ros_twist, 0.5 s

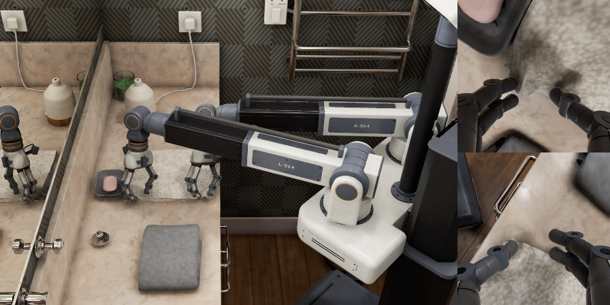R 456 339 34, -35 40 -85, 22 92 34, 35, tips 0 -27 146, 12 25 147, -12 25 146. L 599 481 34, -16 21 -96, -19 -96 -18, 35, tips 0 27 145, 12 -26 147, -12 -25 147. Camera -540 1280 1308, 53 -56 -63, -72 -70 1

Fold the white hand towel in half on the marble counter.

right_twist: {linear: {x: 0.043, y: -0.080, z: 0.087}, angular: {x: -0.23, y: -0.07, z: -0.21}}
right_gripper: {position: 0.031}
right_thumb: {thumb_x: 0.000, thumb_y: 0.001, thumb_z: 0.000}
right_index: {index_x: 0.000, index_y: 0.001, index_z: 0.000}
right_middle: {middle_x: 0.000, middle_y: -0.001, middle_z: 0.001}
left_twist: {linear: {x: -0.033, y: -0.024, z: 0.087}, angular: {x: -0.15, y: -0.08, z: -0.20}}
left_gripper: {position: 0.032}
left_thumb: {thumb_x: 0.000, thumb_y: 0.000, thumb_z: 0.001}
left_index: {index_x: 0.000, index_y: 0.002, index_z: 0.001}
left_middle: {middle_x: 0.000, middle_y: -0.001, middle_z: 0.000}
